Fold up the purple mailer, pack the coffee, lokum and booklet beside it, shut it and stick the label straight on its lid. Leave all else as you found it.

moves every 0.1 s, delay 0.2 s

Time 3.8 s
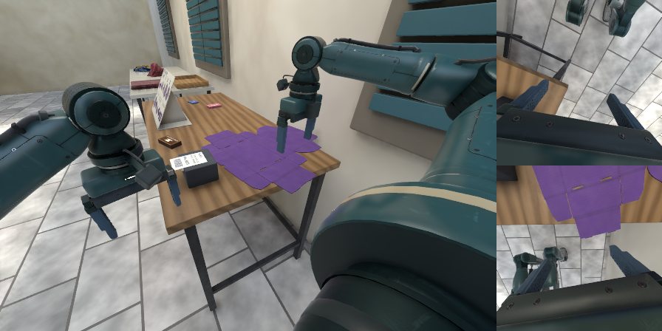C534 R531559363500600499576500565110e592517320 L449573311500600501425501434110e406549256 E459535

hold
R500497500 L500497500
R500491500e500491500 L500491500e500491500
R500483500e500482500 L500482500e500482500
R500476500e500477500 L500476500e500477500
R500473500e499476500 L500474500e501476501
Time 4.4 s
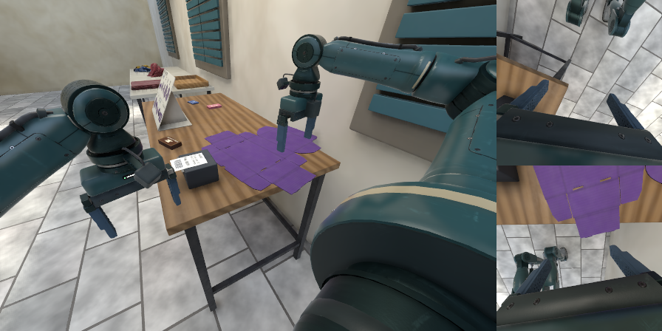C534 R531559363500600500576500565110e592516320 L449573311500600501425501434110e406549256 E459535

R500476500e499477500 L500476500e500477500
R500479500e500479500 L500479500e500479500
R500481500e500480500 L500481500e500480500
R500486500e501483501 L500486500e499483499
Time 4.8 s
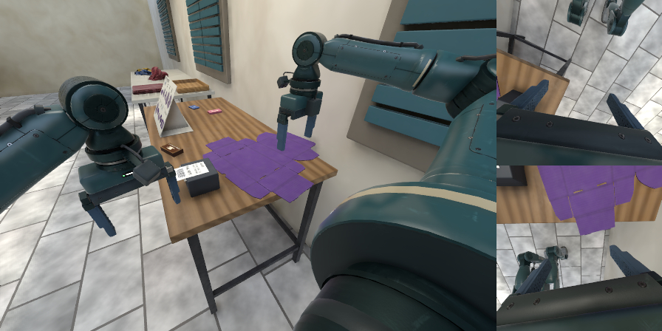C534 R531558363500600500576500565110e591516320 L449572311500600501425501434110e407548257 E459535

hold
hold
hold
hold
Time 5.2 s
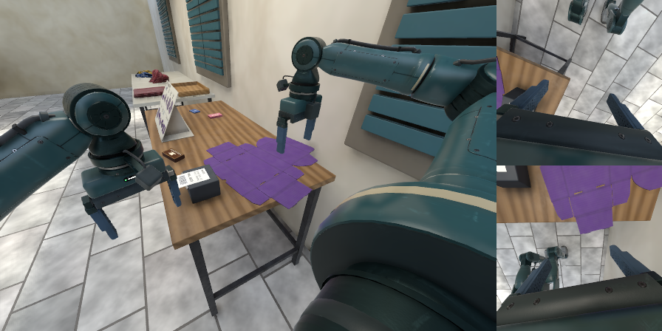C534 R531560363500600499576500565110e592517320 L449574311500600501425501434110e406549256 E459535

hold
R500499500
L500500501
L499502504502501501500
L497505508504502501500
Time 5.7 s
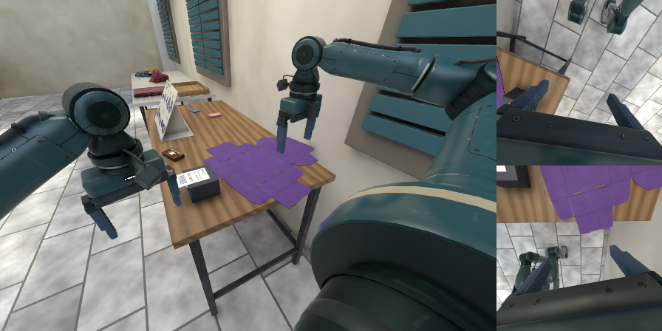C534 R531559363500600499576500565110e592517320 L449573311500600501425501434110e406549256 E459535

L495507511506503502500
L494509514507504503500
L493511518509506504500e499508498
L491513522511507505500e499512497
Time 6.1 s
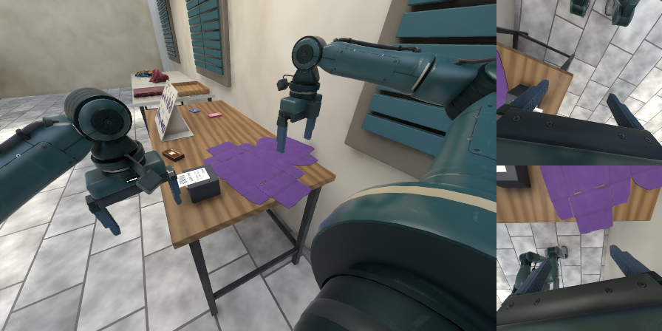C534 R531559363500600500576500565110e592517320 L447576315497600509422503437110e406550256 E459535

L488513524513508507500e498510497
L486512527514510509500e498512496
L485512529515512511500e498512496
L484511531516514514500e497513494
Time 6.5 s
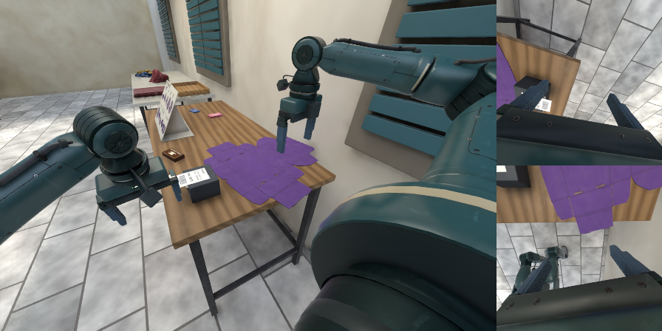C534 R531559363500600500576500565110e592517320 L442582326490596527415505448110e405555255 E459535

L483509531517516517500e497514494
L484506531517518520500e497515493
L485503531517520523500e498516493
L487499530517522527500e498517492
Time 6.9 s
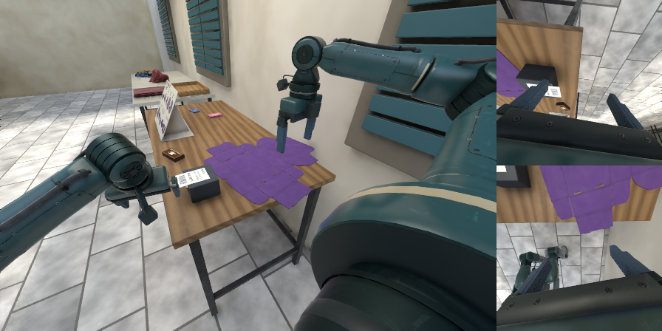C534 R531559363500600500576500565110e592517320 L435586339477582552405493470110e404561252 E459535

L491497526516523530500e498518491
L497494524515524534500e498518490
L503491520515524536500e498518489
L511484517517525537500e498517489
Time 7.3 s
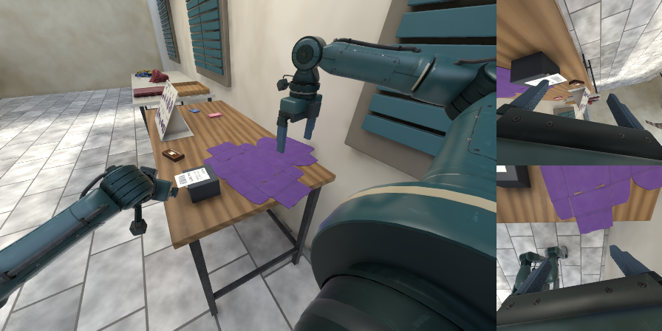C534 R531559363500600500576500565110e592517320 L431585351470555578410456496110e404568249 E459535

L520471515521524534500e497512490
L526455513525523531500e495505492
L526446508527523530500
L527446502526523532500
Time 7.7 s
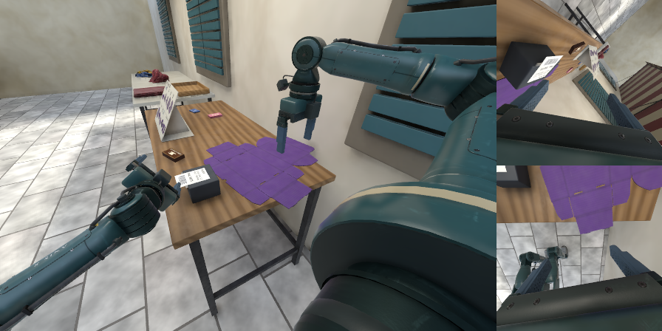C534 R531560363500600500576500565110e592517320 L439573357483515597445417503110e402573245 E459535

L529454495523522534500
L532467489519521535500
L533481485516521537500e488489493
L532495484513519538500e489488494
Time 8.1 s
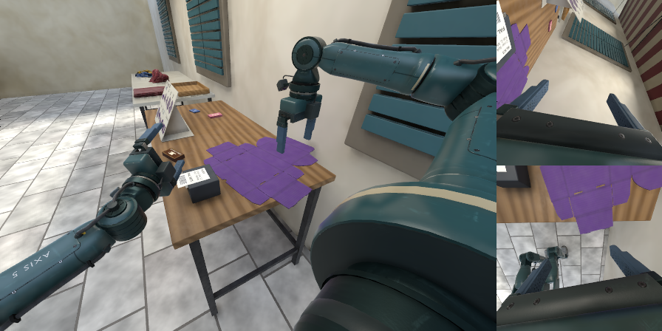C534 R531560363500600499576500565110e592517320 L451554356518481596490402482110e397569242 E459535

L527509483509517539500e490488494
L521520483506516539500e491490493
L513527484504514538500
L504534486502511538500
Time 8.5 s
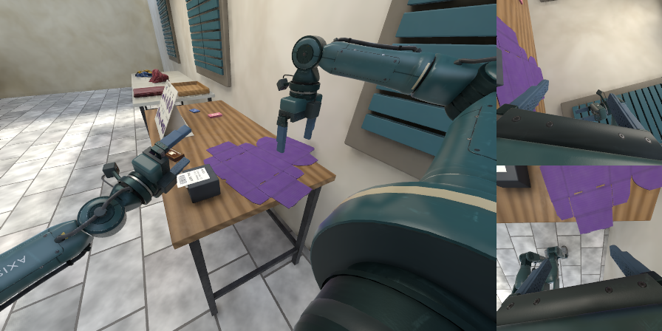C534 R531559363500600500576500565110e592517320 L463556349552488584538414465110e393563239 E459535

L496536488501508536500e492491493
L488537490499506535500e493491494
L482536493498504533500e494491495
L477533494497503530500e494492494
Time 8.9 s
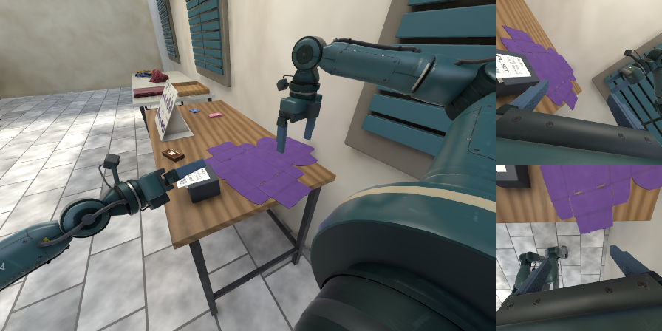C534 R531559363500600499576500565110e592517320 L461571344561519577572446457110e390560236 E459535

L474529495497502527500e495493495
L472525496497500525500e496494496
L473520497497499521500e496494496
L475516498498499517500e497495497
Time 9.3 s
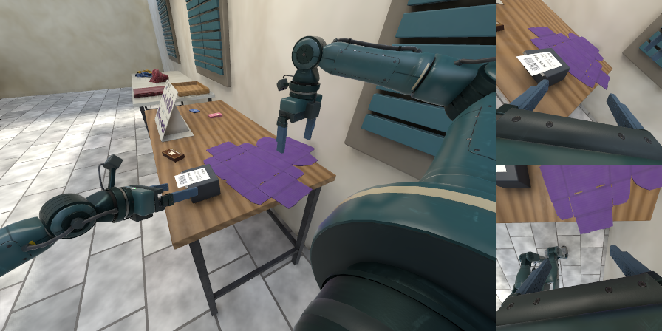C534 R531559363500600500576500565110e592517320 L450584341549546574587478456110e388557234 E459535

L479512498498499514500e498496498
L483508498498499511500e498496498
L488505499499499508500e499498499
L494503500
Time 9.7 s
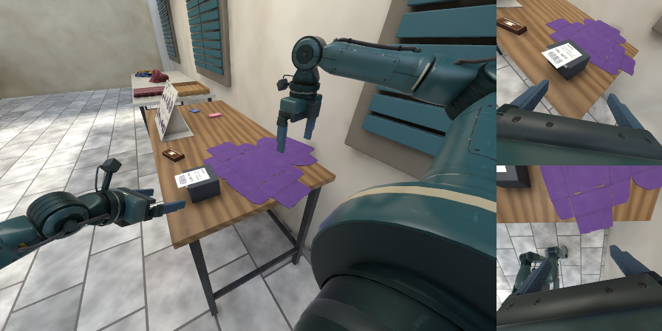C534 R531559363500600500576500565110e592517320 L441590340537558573591496458110e386555233 E459535

L498501500
hold
hold
hold
R500500501 L500500500
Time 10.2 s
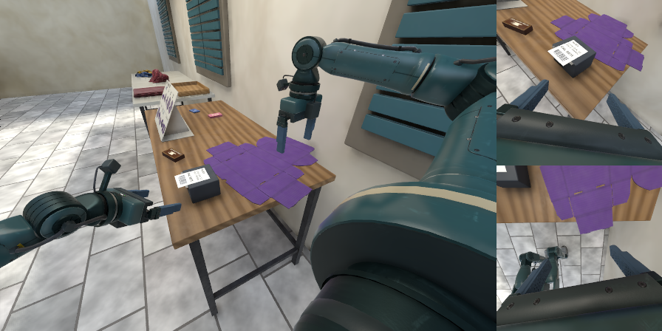C534 R531559363500600500576500565110e592517320 L439590340534559573591499458110e386555233 E459535

R499501504502500501500
R497502509504501502500
R496503513506501503500
R496503517507501504500
R495503521509501506500
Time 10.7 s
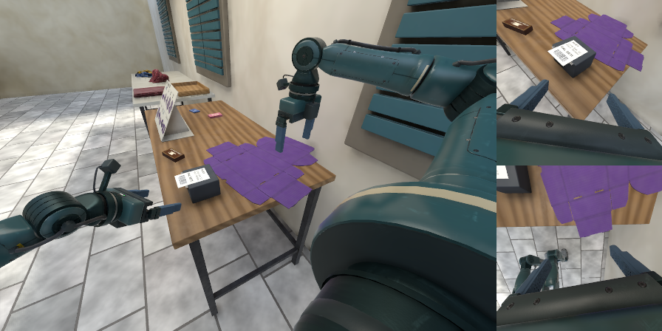C534 R530560367497600505576499564110e592518321 L439590340534559573591499458110e386555233 E459535

R494502525511501507500
R492501529514501507500
R492500533516501507500
R492499536517500508500
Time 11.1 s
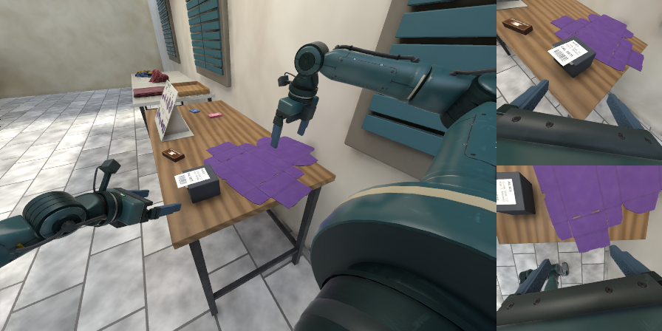C534 R528561377488597521578496563110e593522321 L439590340534559573591499458110e386555233 E459535

R491496539519500509500
R491492540520500510500
R491488541522499510500
R491485542524498510500
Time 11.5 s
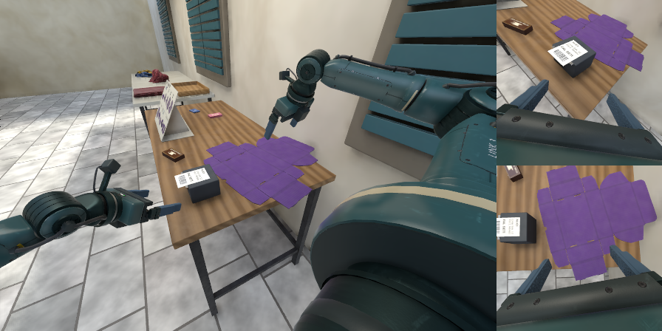C534 R524560393476586546579489561110e594528322 L439590340534559573591499458110e386555233 E459535

R491481541526498510500
R491477539527497510500
R490474534528495509500
R489471529530494508500
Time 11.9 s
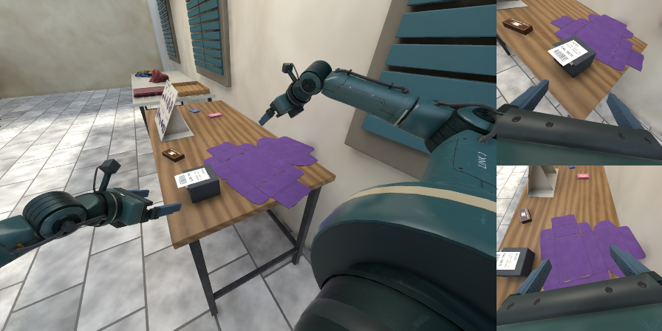C534 R520552411464560571579479558110e595536323 L439590340534559573591499458110e386555233 E459535

R488469523531493507500
R487469516532491506500
R485469507532490505500
R483472499532489503500e494531501
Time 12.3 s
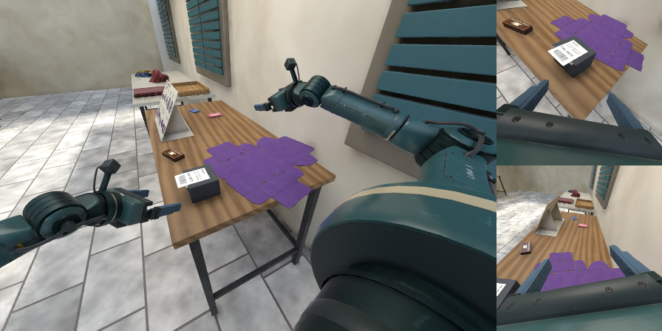C534 R515540421451520585576462553110e594547323 L439590340534559573591499458110e386555233 E459535

R483475492532488500500e494527500
R485479489532490497500e491528501
R489483491531494494500
R489489493530496490500
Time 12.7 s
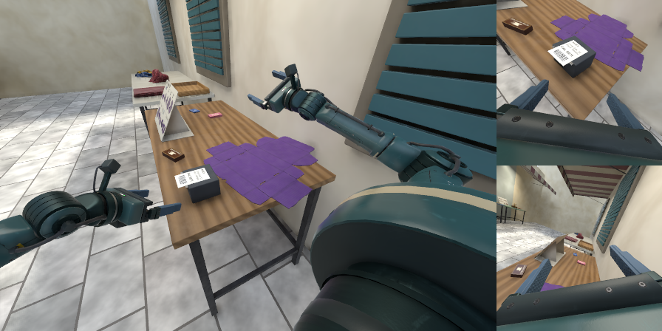C534 R509529419437481575568439541110e592559324 L439590340534559573591499458110e386555233 E459535

R486494493529497488500e484522505
R481500491527497486500e481522506
R475507489525496484500e480519507
R470514488525495482500e478517508
